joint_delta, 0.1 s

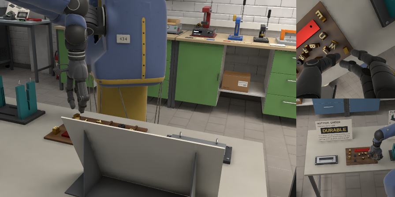R joints 129 53 -126 135 -72 13 -31, 550 -294 945, 0 0 -100, -95 -31 0, 12, tips 0 -26 177, 15 24 178, -15 -7 164. Torso joints 605. Base. Camera 1599 -322 1358, -90 26 -35, 26 97 4

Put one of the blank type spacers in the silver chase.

R500500500500500500502495t500506500i500498500m500503503 B500500500
